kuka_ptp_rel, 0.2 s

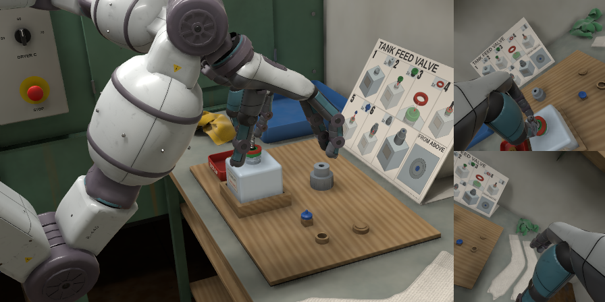R joints 38 -23 -10 128 -27 -111 -7, 601 -33 324, 1 0 -100, 100 0 1, 119, tips 21 -13 152, 30 130 154, 6 130 155. L joints 83 71 -85 120 38 -66 70, 631 357 190, -2 7 -100, -99 -17 1, 4, tips 21 -39 153, 24 -72 155, 9 -55 79. Torso joints 521. Base. Camera 388 -864 732, 13 89 -43, 98 -18 -7

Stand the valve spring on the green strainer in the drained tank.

R: PTP_REL {A1 -0.03, A2 -0.01, A3 -0.08, A4 0.04, A5 -0.06, A6 -0.02, A7 0.02}
L: PTP_REL {A1 -0.35, A2 0.63, A3 0.26, A4 -0.23, A5 0.77, A6 1.89, A7 0.09}
L: GRIP(0.0)
